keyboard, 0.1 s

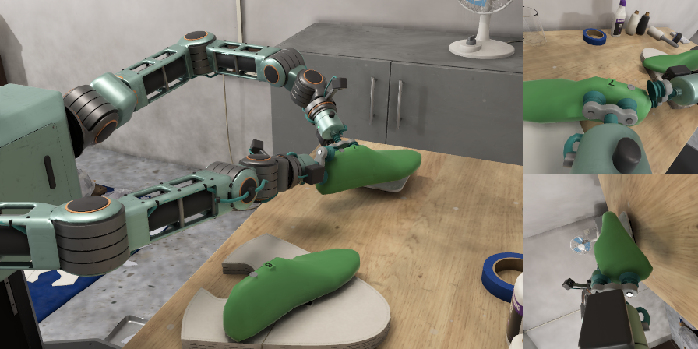R 110 526 1057, 72 20 66, -15 98 -13, 40. L 154 530 1101, 35 49 -79, -92 1 -40, 0. Camera 637, -2 46 89, 100 4 0

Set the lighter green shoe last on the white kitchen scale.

R> a2 f1 w8 q1 L> a4 f2 w10 q4
